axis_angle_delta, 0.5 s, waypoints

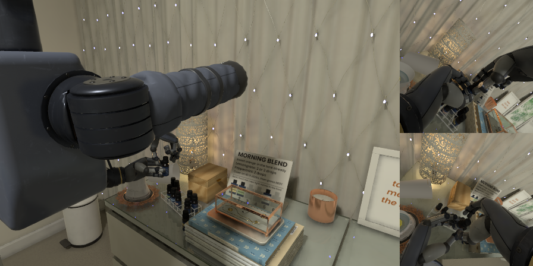R 446 37 206, 0 0 -100, 93 -36 0, 42, tips 15 18 124, 24 76 125, 7 76 125, -10 41 64, -22 40 58. L 444 47 175, 44 -90 -5, -90 -43 -7, 18, tips 15 -29 124, 21 -62 125, 5 -62 125, -13 -61 123, -28 -59 110. Base. Camera -145 -527 545, 78 55 -28, 57 -82 -1

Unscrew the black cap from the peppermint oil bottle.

right position: 0.0 0.1 -0.1; rotation: -0.01 0.01 -1.00 37.3; gripper: 3.8; thumb: 0.0 0.1 0.0; index: 0.0 -0.2 0.0; middle: -0.1 -0.1 0.0; ring: 0.0 0.0 0.2; little: 0.1 -0.1 0.2
left position: 0.0 0.1 0.0; gripper: 0.3; thumb: 0.1 -2.6 -0.9; index: -0.1 1.4 -0.5; middle: 0.0 0.8 -0.3; ring: 0.0 0.4 -0.1; little: 0.0 0.0 0.0
base: 0.0 0.0 0.0
